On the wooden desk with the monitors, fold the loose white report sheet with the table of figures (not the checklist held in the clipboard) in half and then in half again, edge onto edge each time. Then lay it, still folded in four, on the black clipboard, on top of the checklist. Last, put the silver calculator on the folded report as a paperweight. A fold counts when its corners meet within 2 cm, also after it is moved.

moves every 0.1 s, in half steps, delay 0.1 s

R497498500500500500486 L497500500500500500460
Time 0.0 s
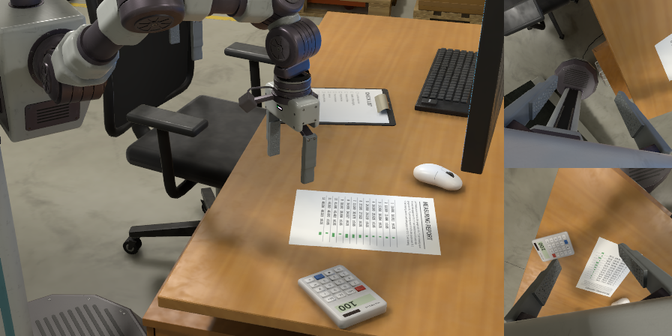C530 R518680562500600500451500587104e461592542 L464664666500600500549500413104e407570697

R499502506500492497500 L494516492490488507460
R503508513498478494500 L491542479477470515460
R503514520497466492500 L490558470467456525460
R504516522497462492500 L487552467463450531465
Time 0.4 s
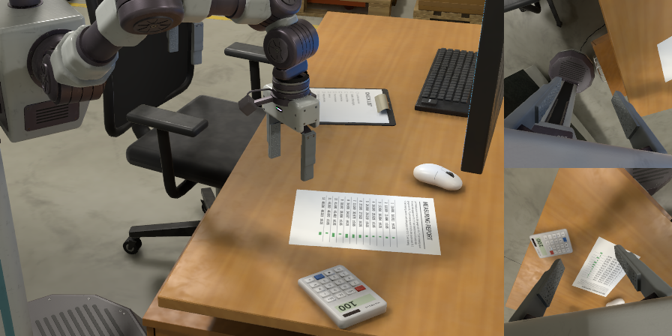C530 R518681564502600500443502582090e461593541 L463669663494599490560496420086e411573702

R505514519498464491500 L486540465465450534500
R503512518497464490500 L483528465467452535500
R503512518496464491500 L483522468471454537500
R503512518496462491500 L485518471470454540500
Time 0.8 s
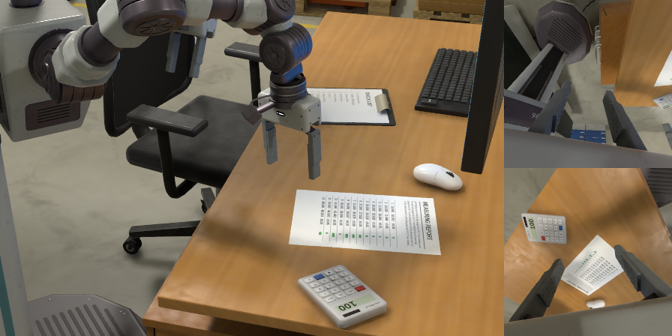C530 R520684568509600499424507565090e461593541 L461677656479590462584497446056e423588720

R505512519494464492500 L488514474473454543500
R503510518494464492500 L489508478474456545500
R503510518494464492500 L489504478476458548500
R502510516494464492500 L491502482478460550500
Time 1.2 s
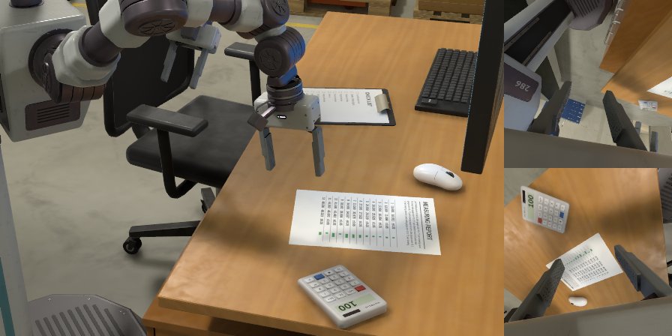C530 R521687571514599498412513546090e462594541 L460680651471575441595514471056e428606734

R503512518493464490500 L492500483477462553500
R505512519493464490500 L496498488477462553500
R503512520491464492500 L498496491478464554500
R505510519490466493500 L500494493480468556500
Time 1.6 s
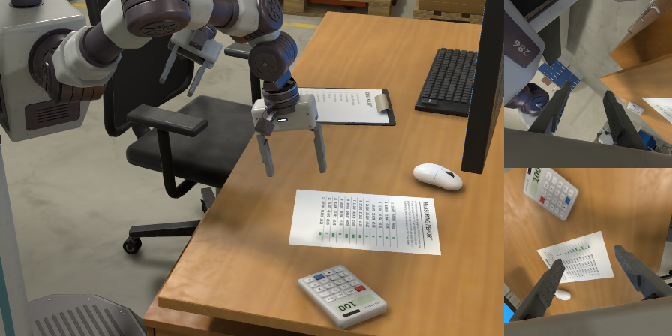C530 R522690575521598497404521519090e463594541 L459680648466550420587549494056e429627745

R503512518490464493500 L501494494482470559500
R503512518490464493500 L502494496482470559500
R503512518491466492500 L504492499482472559500
R503510518488466491500 L505494504481474560500e470596520
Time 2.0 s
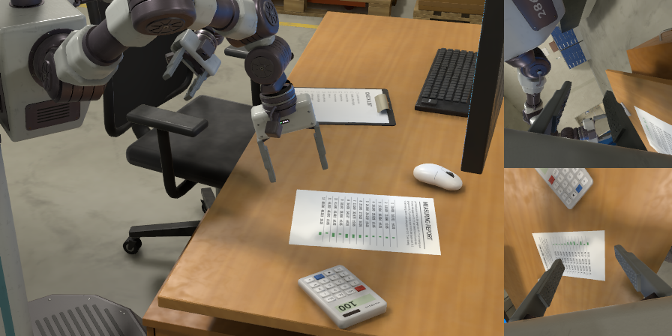C530 R523693578527596496404526493090e465594543 L460679646470525408561579501056e426647752

R503510518488466491500 L510494507479478561500
R503510518487464493500 L512496509480478563500
R503512518487464493500 L512498509480480563500
R505512516487466493500 L513498510482482562500
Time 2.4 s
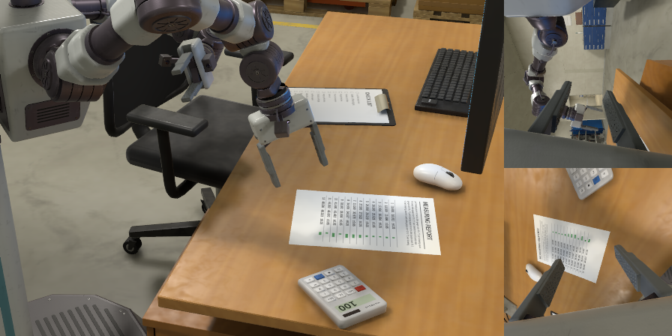C530 R525695582533594495410530467090e467594545 L462678648479501402523597496056e420666755

R503514518487466493500 L515500513480484563500
R502514516487466493500 L515502516477486563500
R504516515485466494500 L516506518476488564500
R503516513485468494500 L517506519476488564500
